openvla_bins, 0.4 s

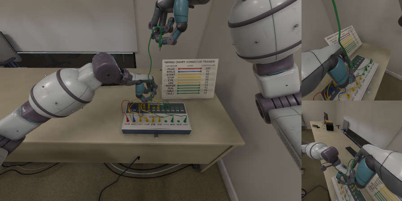R 31 -185 361, -29 80 53, -64 -57 51, 0, tips 25 44 133, 28 69 135, 9 56 78. L 2 -8 551, 34 78 52, -58 61 -54, 0, tips 24 -44 132, 27 -69 135, 9 -54 82. Base. Head 0 45. Camera 629, 0 -71 -71

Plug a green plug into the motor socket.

154 149 149 126 130 129 1 128 130 126 129 126 127 128 128 128 163 135 143 130 132 137 0 129 126 127 129 130 127 128 127 126 128 128 128 128 128
